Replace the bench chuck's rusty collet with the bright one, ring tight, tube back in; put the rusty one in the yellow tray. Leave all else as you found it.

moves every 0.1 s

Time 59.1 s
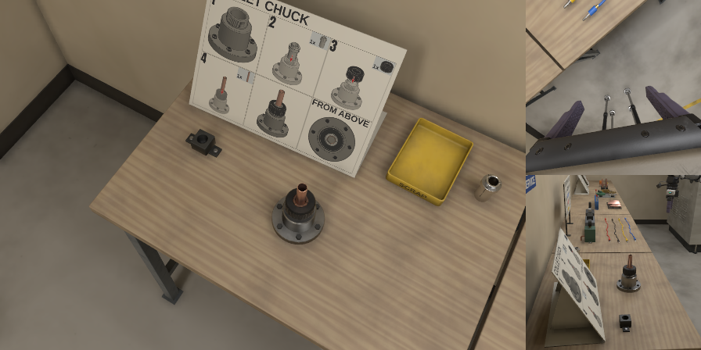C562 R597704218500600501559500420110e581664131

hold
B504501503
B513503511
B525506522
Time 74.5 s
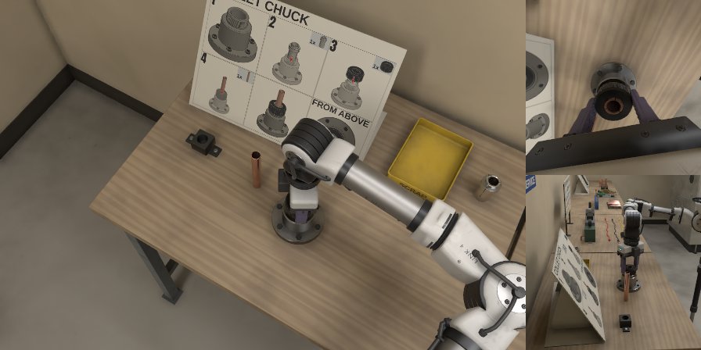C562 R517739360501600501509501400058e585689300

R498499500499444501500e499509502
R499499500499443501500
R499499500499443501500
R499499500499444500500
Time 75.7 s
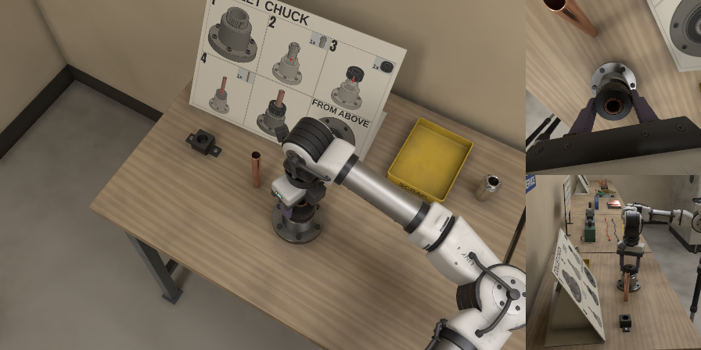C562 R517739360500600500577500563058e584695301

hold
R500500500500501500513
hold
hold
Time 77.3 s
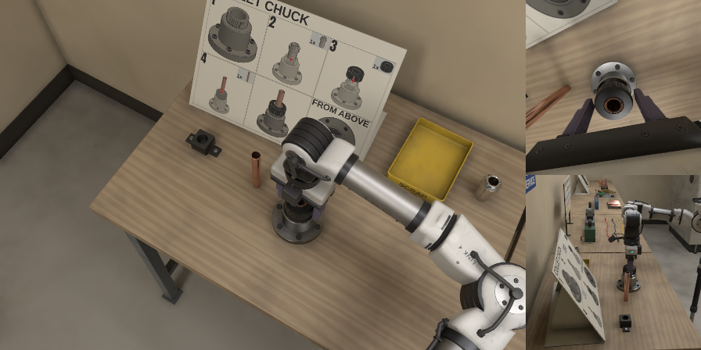C562 R517739360500600500574500433071e585692301

R500500500500554500500
R500500500500554500500
R500500500500554500500
R500499500500555499500
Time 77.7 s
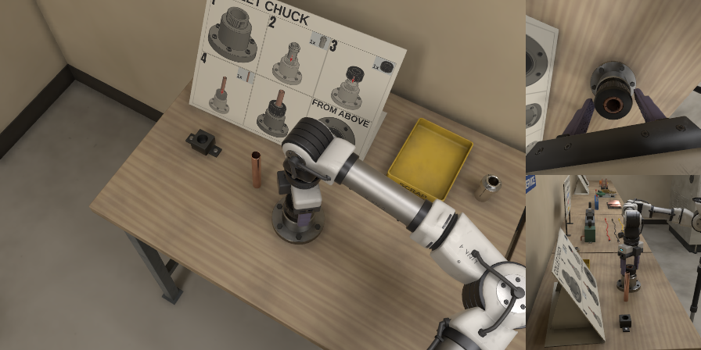C562 R517739360500600500503500400071e585690301

R500500500500555499500
R500500500500554500500
R500500500500554500500e500495499
R501500500500554500500
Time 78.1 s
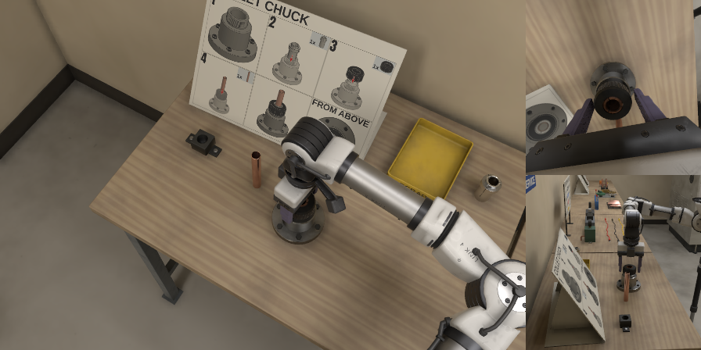C562 R517739360500600500430500429071e584687300

R500500500500554500500
R500500500500554500500
R500500500500554499500
R500500500500555499500e500494499
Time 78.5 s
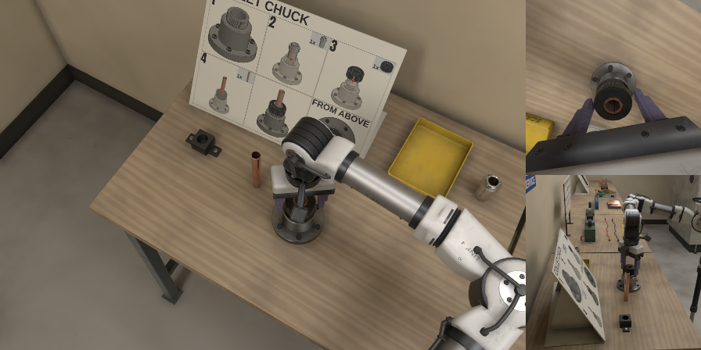C562 R517739360500600500400500502071e584683300

R500500500500555500500
R500500500500550500500
R500500500500532500500
hold
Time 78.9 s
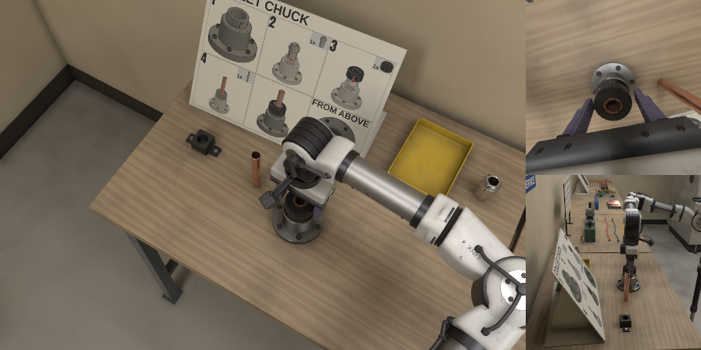C562 R517739360499600500418500557071e584681299

hold
hold
R500500500500500499460
R500500500500500499460
R500500500500500500460
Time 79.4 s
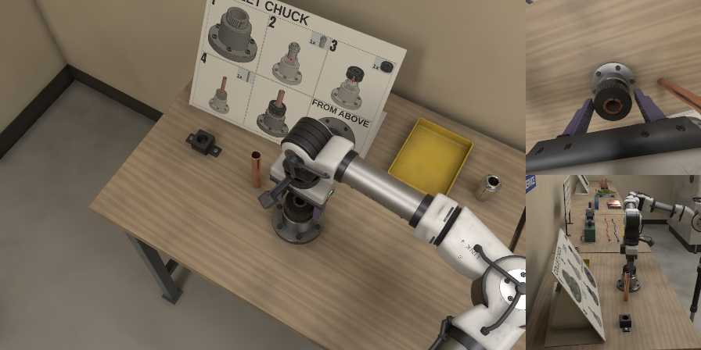C562 R517739360500600500418500557071e584681299

hold
hold
R500500500500500500460
R500500500500500500490
R500500500500500500490
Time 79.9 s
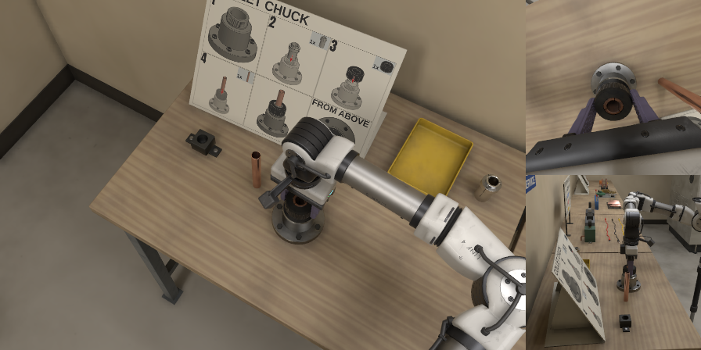C562 R517739360500600500418500557058e584681299

R500500500500487500490
R500500500500466500500
R500499501500451500500
R500499501500446501500
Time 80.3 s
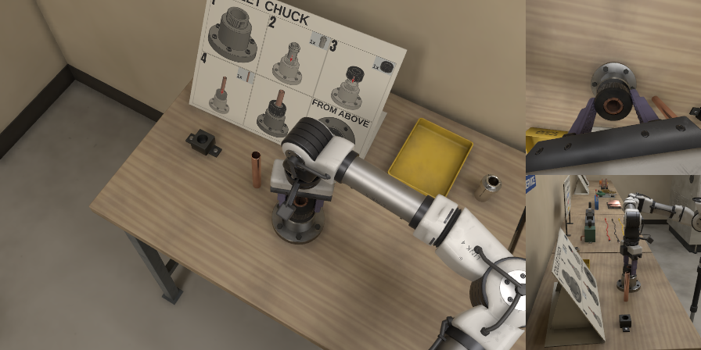C562 R517739360500600500400500508058e584682300

R499499501500445501500
R499499501500445501500
R499499501500445501500e501510501
R499499501500445501500
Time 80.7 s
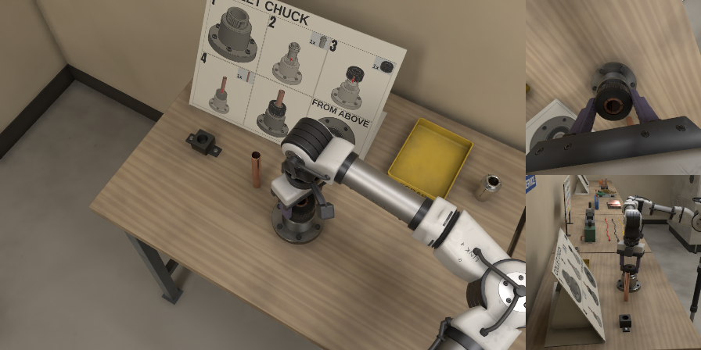C562 R517739360501600500426501433058e584686300

R499499500499445501500
R499499500499445501500
R499499500499445501500
R499499500499445501500
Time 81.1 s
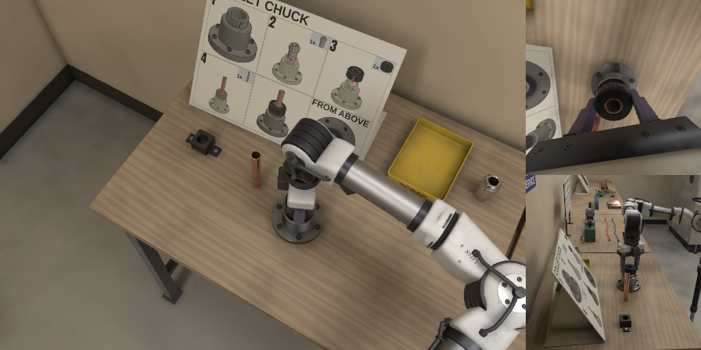C562 R517739360501600501498501400058e585689300

R499499500499445501500
R499499500498444500500e499511503
R499499500498444500500
R499500500498445500500
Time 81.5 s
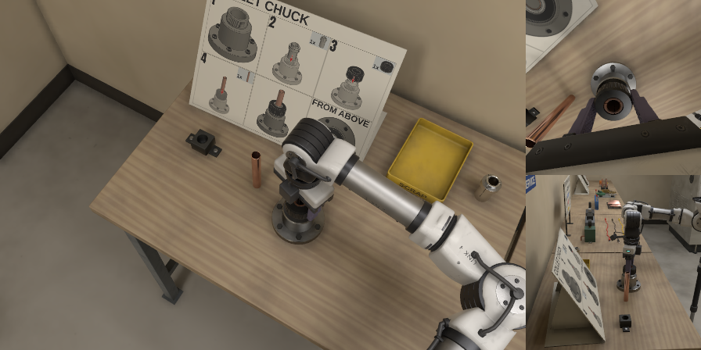C562 R517739360500600501572501430058e585692301

R499500500499445500500
R499500500499445500500
R499500499499445499500
R499500499499445499500
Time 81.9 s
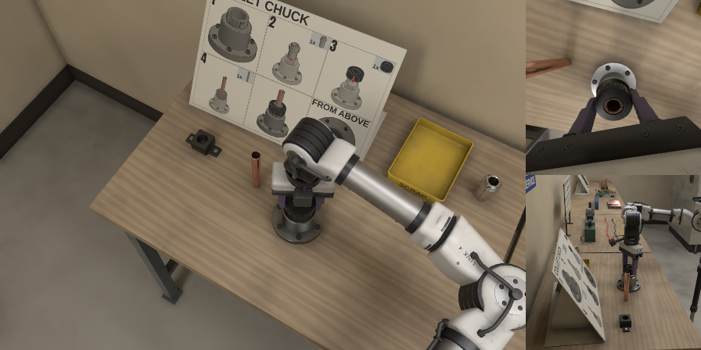C562 R517739360500600501600500504058e585694301

R499500499499445499500
R499500500499445499500e497505503
R500500500499457499500
R500500500500478499500
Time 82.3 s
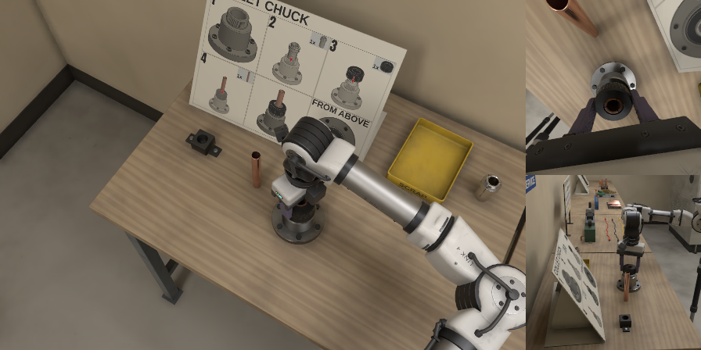C562 R517739360500600500575500567058e584696302

hold
hold
R500500500500501500512
hold
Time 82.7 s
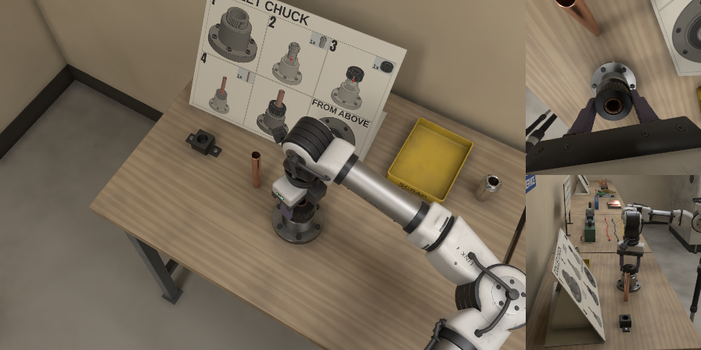C562 R517739360500600500574500568058e584696302

hold
hold
hold
hold
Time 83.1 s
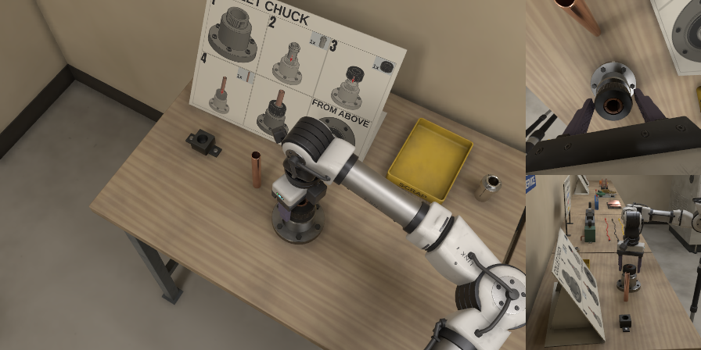C562 R517739360500600500574500567070e584696302

R500500500500503500500
R500500500500522500500
R500500500500543500500
R500500500500553499500
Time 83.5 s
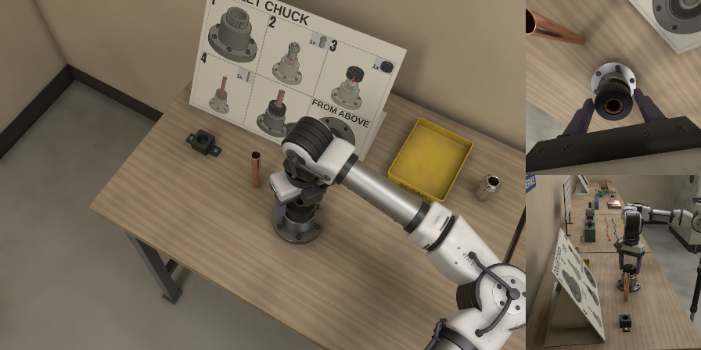C562 R517739360500600500595500531070e584695301

R500500500500555499500
R500500500501555500500e500499500
R500500500501555500500
R500500499500555500500
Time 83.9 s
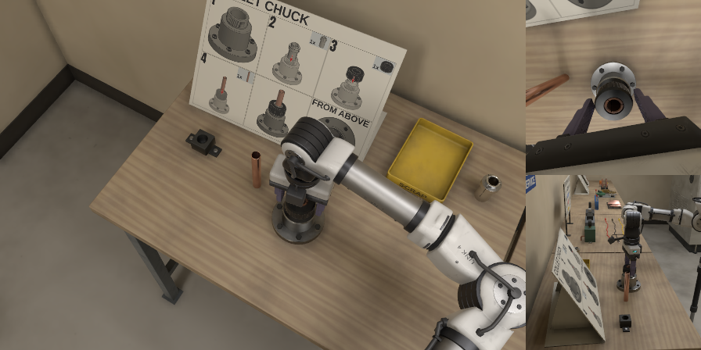C562 R517739360501600500588500452070e584693301

R500500500500555500500
R500500500501555500500
R500500500501555500500
R500500500500555500500
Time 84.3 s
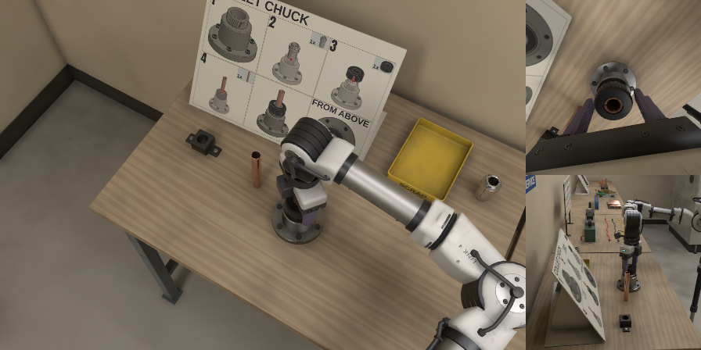C562 R517739360500600500525500403070e584691301

R500500500500555500500
R500500500500555500500
R500500500501555500500e500496499
R500499500501555500500
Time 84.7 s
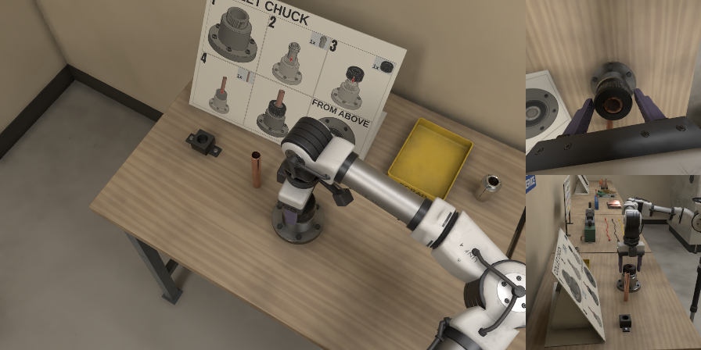C562 R517739360500600500447500415070e584688301

R500499500500555500500
R500500500500555500500
R500501500500555499500
R500500500500555499500
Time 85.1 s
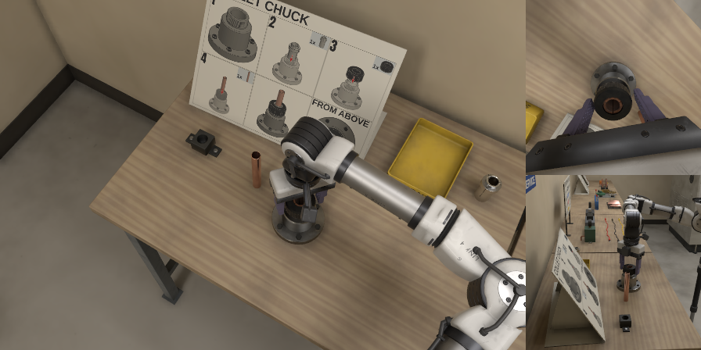C562 R517739360501600500402501481070e584685300

R500500500501555500500
R501500500501555500500e501495498
R500500500500551500500
R500500500500532500500
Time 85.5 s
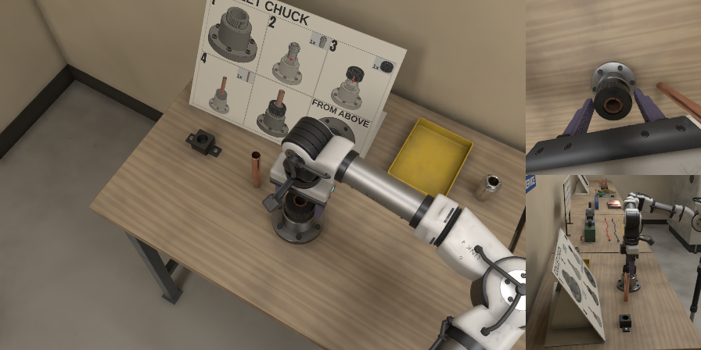C562 R517739360500600500415500553070e584682299

R500500500500512500500
hold
hold
R500500500500499500460
R500500500500499500460
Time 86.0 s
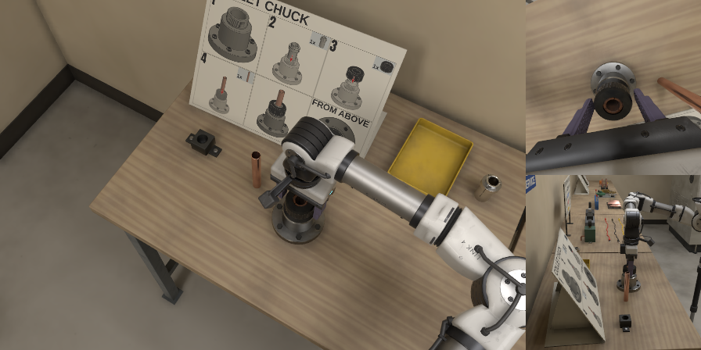C562 R517739360500600500418500557070e584681299

R500500500500500500460
hold
R500500500500500500460
R500500500500500500490
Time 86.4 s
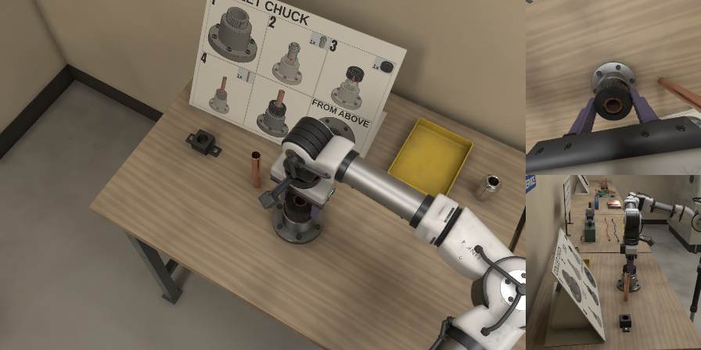C562 R517739360500600500418500557058e584681299

R500500500500496500490
R500500500500477500490
R499500500500457500500
R499500500500447500500
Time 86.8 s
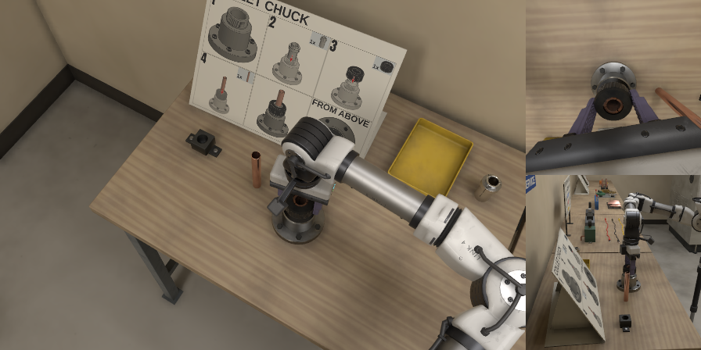C562 R517739360500600500404500527058e584682300

R499500500500445500500
R499500500499445500500
R499500500499445500500
R499500500499445501500
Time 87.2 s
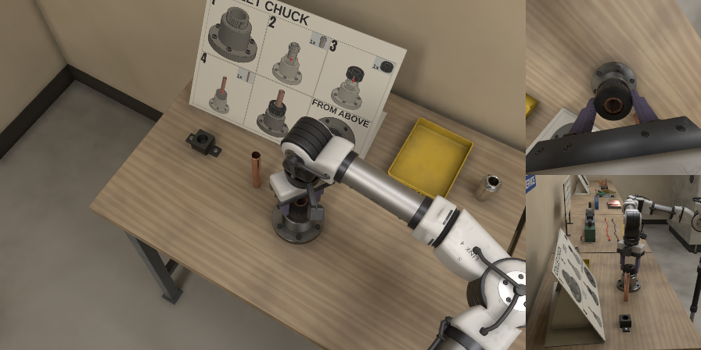C562 R517739360501600500414501449058e584685300

R499500500499445501500e501510501
R499500500499445501500
R499500500499445501500
R499500500499445501500
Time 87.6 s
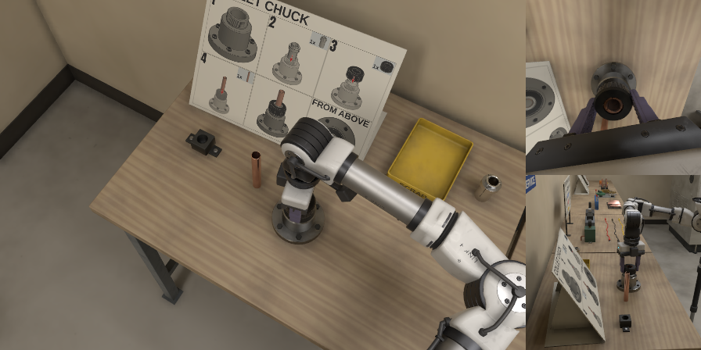C562 R517739360501600501478501402058e584689301

R499500500499445501500
R499500500499445501500
R499500500499445500500e498508503
R499500500499445500500
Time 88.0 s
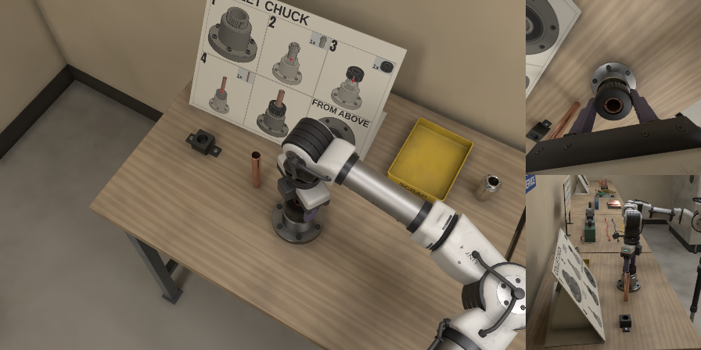C562 R517739360500600501556501417058e585692301

R499500500499445500500
R499500500499445500500
R499500500499445500500
R499500500499445499500
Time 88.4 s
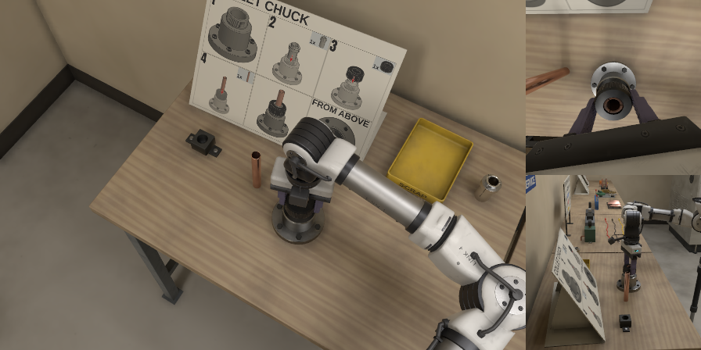C562 R517739360500600501599500484058e585694301

R499500500499445499500e499506502
R499500500500444500500
R499500500500448500500
R499500500500468500500
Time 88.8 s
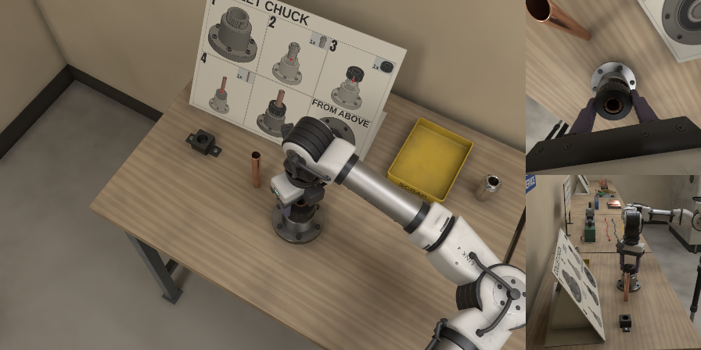C562 R517739360500600500585500552058e584695301

R499500500500488500500
hold
hold
R499500500500500500513
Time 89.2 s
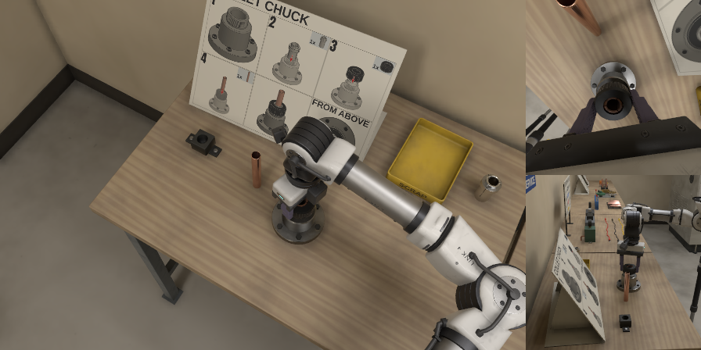C562 R517739360500600500574500568058e584696301

hold
hold
hold
R500500500500504500500
